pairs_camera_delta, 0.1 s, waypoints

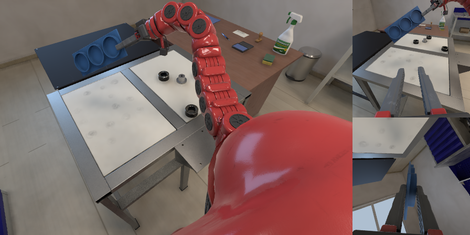R -209 -269 655, -88 24 42, -31 38 -87, 20. L -523 29 444, 50 -38 78, 86 33 -39, 27. Camera 666, 0 -64 -77

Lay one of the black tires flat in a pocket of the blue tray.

R: position x=-47 y=+44 z=-20 rotation rx=-17.0 ry=-1.9 rz=+1.5 grip=-20 | L: position x=+1 y=+0 z=+0
